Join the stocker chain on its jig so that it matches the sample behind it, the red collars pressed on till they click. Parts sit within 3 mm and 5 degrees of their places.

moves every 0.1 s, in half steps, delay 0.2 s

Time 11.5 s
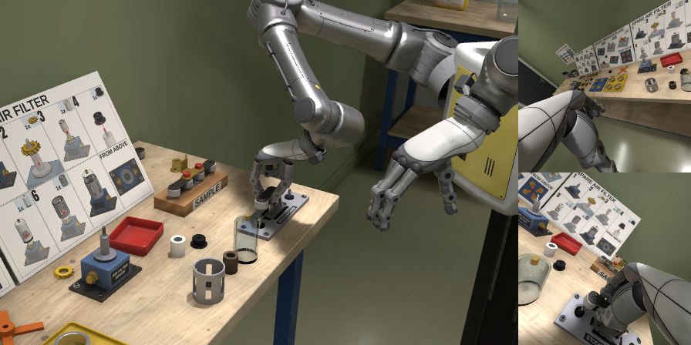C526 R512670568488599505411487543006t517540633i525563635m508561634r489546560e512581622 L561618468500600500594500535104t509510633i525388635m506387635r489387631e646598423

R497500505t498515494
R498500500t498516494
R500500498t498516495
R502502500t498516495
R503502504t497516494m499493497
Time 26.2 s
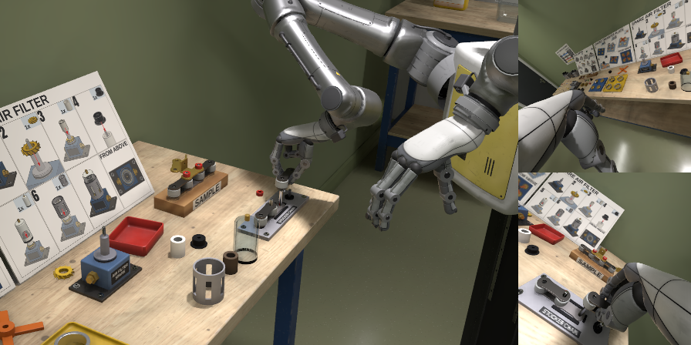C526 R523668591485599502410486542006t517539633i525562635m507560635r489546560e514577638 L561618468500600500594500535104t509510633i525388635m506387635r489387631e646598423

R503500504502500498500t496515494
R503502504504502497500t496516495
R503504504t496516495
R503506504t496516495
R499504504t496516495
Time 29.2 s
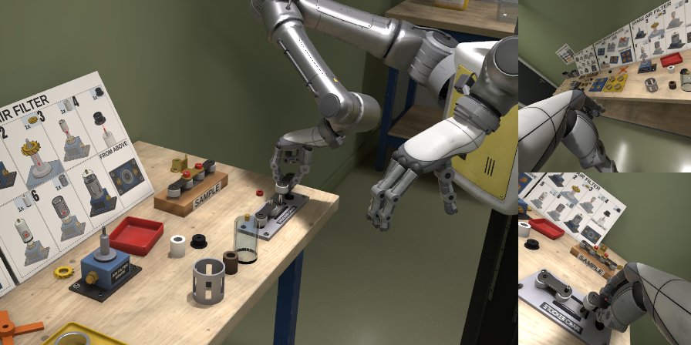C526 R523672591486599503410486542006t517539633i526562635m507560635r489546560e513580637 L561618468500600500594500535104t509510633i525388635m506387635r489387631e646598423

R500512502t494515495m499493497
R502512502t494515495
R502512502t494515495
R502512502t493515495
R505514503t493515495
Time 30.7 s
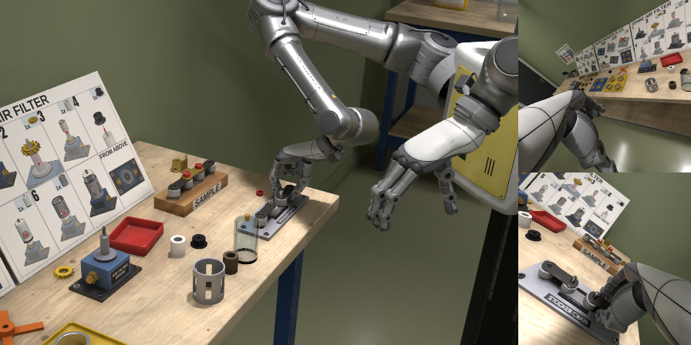C526 R523679591486599504411486543010t516537633i526565635m507562635r489546560e511586633 L561618468500600500594500535104t509510633i525388635m506387635r489387631e646598423

Rt498489501i500511500m499515500r500498506
Rt499492501i500508500m500510500r500497507
R501500504i500504500m500504500r500498507
hold
Rr500500503
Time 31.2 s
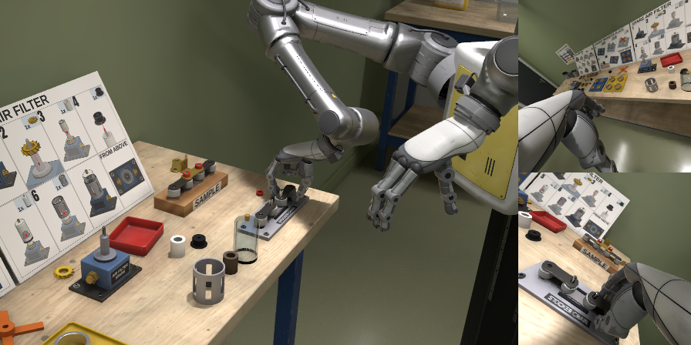C526 R523679591486599504411486543033t515527634i526575635m507576635r489543568e511586633 L561618468500600500594500535104t509510633i525388635m506387635r489387631e646598423

hold
Rr500500501
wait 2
R500472502t501504500i500497500m500497500
R498448502t501505500i500496500m500495500
R491438508500498500500t501505500i500496500m500495500
R481446516500496498500t500501500i499500500m500499500
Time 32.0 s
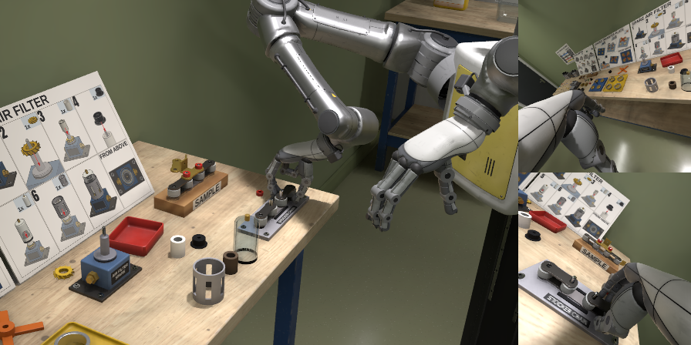C526 R523676591486599504411486543030t515528634i526574635m507574635r489543571e512582636 L561618468500600500594500535104t509510633i525388635m506387635r489387631e646598423

R458454533500492498500t500506499i499498500m500498499r500500499
R437464550500486498500t500501500i500499500m500499500r500500501
R419474561501482496500t500503499m500498500r500501500
R411484567501480496500t501509498i500496499m500495499r500501498e560486635
R409490565499480496500t500498500i500499500m500501500r501500500e561496620
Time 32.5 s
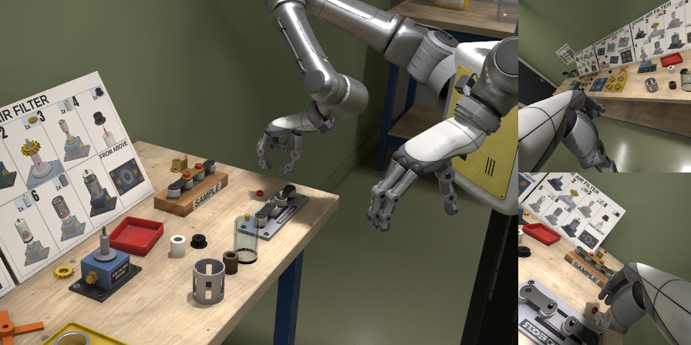C526 R515664597488599503408488537020t516534634i525571635m507569635r489543571e519573654 L561618468500600500594500535104t509510633i525388635m506387635r489387631e646598423

R411492563500480498500m500502500r500499501
R413496563500480498500m500503501
R415500564500480498500
R415502564500480498500
R415504564498480498500
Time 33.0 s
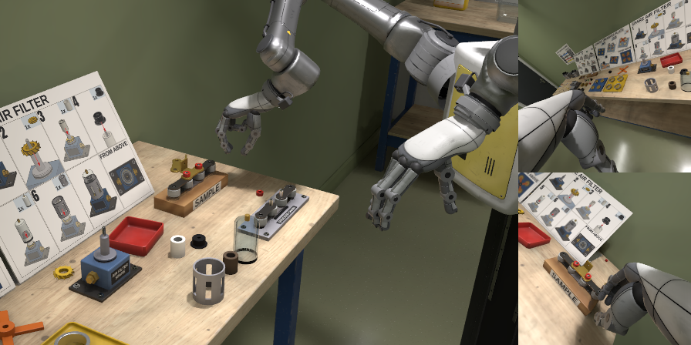C526 R490662615492600502402492518021t516532634i525569635m507570635r489543571e537574687 L561618468500600500594500535104t509510633i525388635m506387635r489387631e646598423

R415514562497480496500
R416522558497480496500
R430532547500484498500e494514501
R448538537500490500500e486512491
R474542522
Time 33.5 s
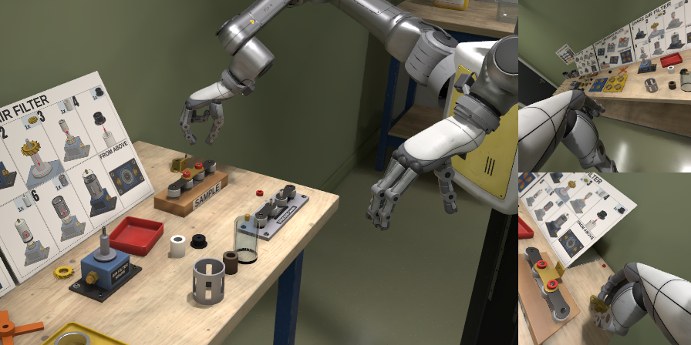C526 R470665629496600500400496502022t515532634i525569635m507570635r489543571e542577694 L561618468500600500594500535104t509510633i525388635m506387635r489387631e646598423

R492540512498498502500
R501526504
hold
hold
hold
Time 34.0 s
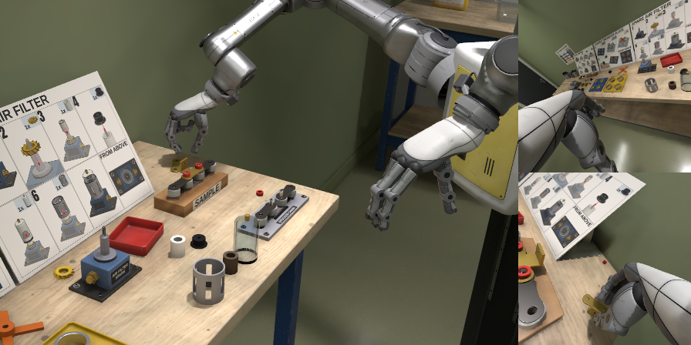C526 R463674635496600500400496497022t515532634i525569635m507570635r489543571e540580693 L561618468500600500594500535104t509510633i525388635m506387635r489387631e646598423

hold
hold
R502498498
hold
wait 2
R502508502
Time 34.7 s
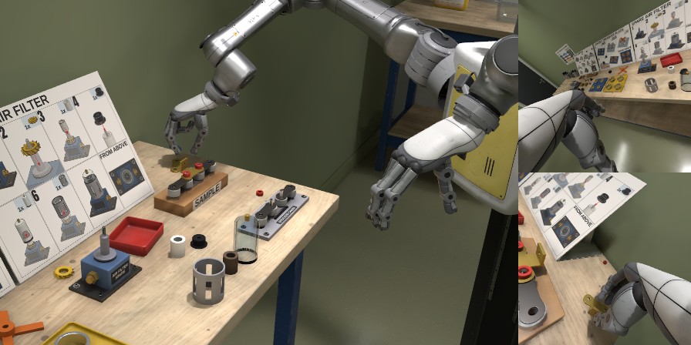C526 R463675635496600500400496497022t515532634i525569635m507570635r489543571e539581693 L561618468500600500594500535104t509510633i525388635m506387635r489387631e646598423

R500520502
R500526502
R502524502
R502518502
R502512502
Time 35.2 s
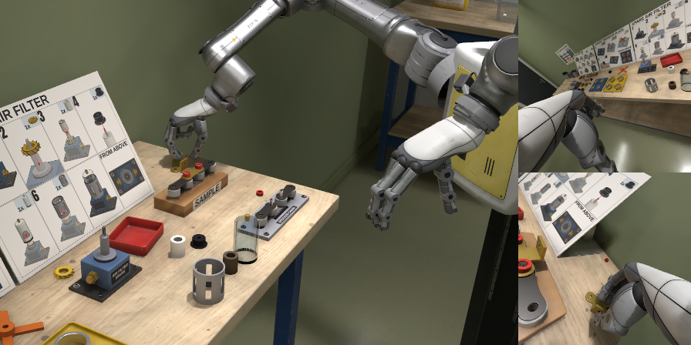C526 R462679635496600500400496497022t515532634i525569635m507570635r489543571e538582692 L561618468500600500594500535104t509510633i525388635m506387635r489387631e646598423

hold
R502500502500502500500
hold
Rt500502500i500498500m500496500
Rt501504500i500496500m500495500
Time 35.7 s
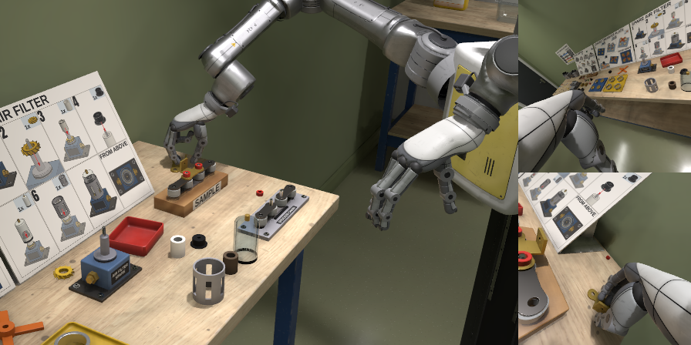C526 R462681635496600500400496498022t515532634i525569635m507570635r489543571e537583692 L561618468500600500594500535104t509510633i525388635m506387635r489387631e646598423

Rm500495500
Rt501503500i500496500m500495500
Rt500503500i500496500m500495500
Ri500496500m500495500
Rt500503501i500496500m500495500
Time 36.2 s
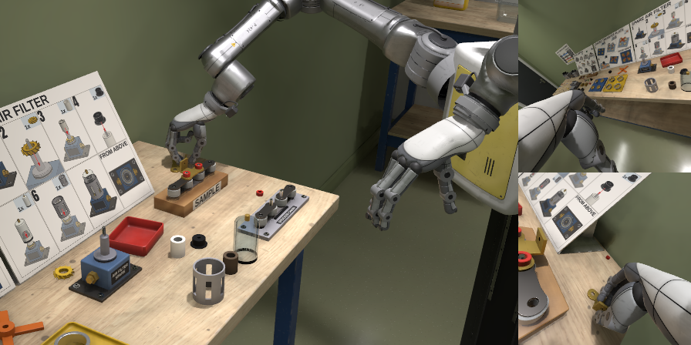C526 R462681635496600500400496498011t516536634i525564635m507562636r489543571e537583692 L561618468500600500594500535104t509510633i525388635m506387635r489387631e646598423

Rt500503501i500496500m500495500
Rt501504500i500495500m500495499
Rt501506500i500495500m500497500
Rt500503499i500499500m500498499
Rt501509497i499498499m499496498r500501499
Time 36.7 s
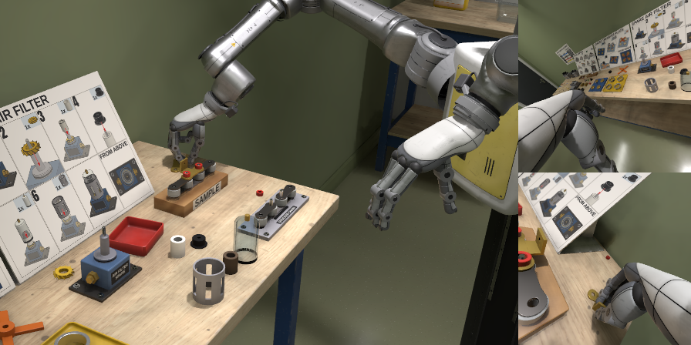C526 R462681635496600500400496498002t517539635i526558636m507557636r489543571e537583692 L561618468500600500594500535104t509510633i525388635m506387635r489387631e646598423

R502496500t502515494i498495497m499493496r500500497
R502492500t502518493i498493496m499491495
R502486500t501517494r500500497
R502478500t501516494i499492497m499491495r500500497
R502474500t501516494r500500497
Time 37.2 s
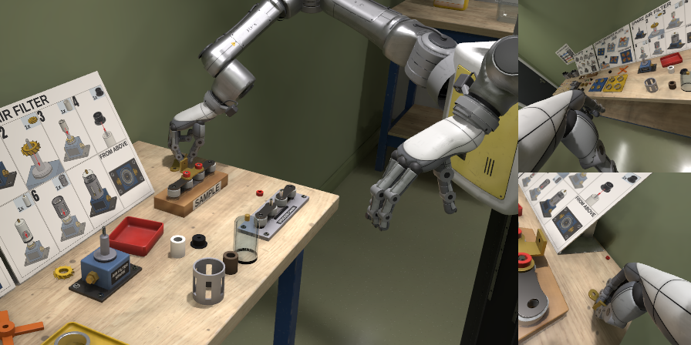C526 R463681635496600500400496498000t517542634i525558635m507556635r489543569e537583692 L561618468500600500594500535104t509510633i525388635m506387635r489387631e646598423

R502472502t501516494r500500497
R502478502t501516494r500501497
Rt501516494r500501497
R502496500t501516494r500501497
Rt501516494
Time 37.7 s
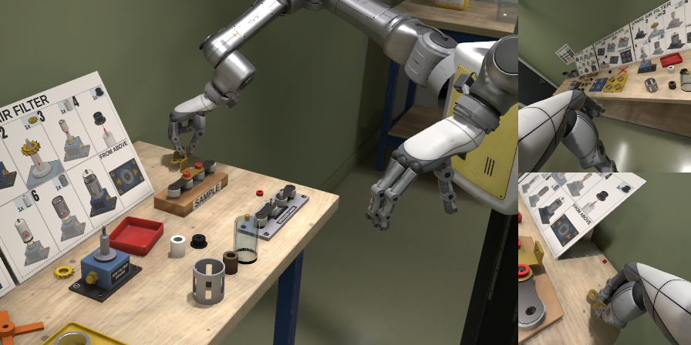C526 R463675635496600500400496498000t517542634i526558635m507556635r489544563e539581693 L561618468500600500594500535104t509510633i525388635m506387635r489387631e646598423

Rt501516494r500501498
R504484499500504500500t501516494
R507464496500512500500t501516494r500502499
R511450492498524500500t501516494
R512452489498536498500t501516494e490478480
R513456485500544498500t501516494
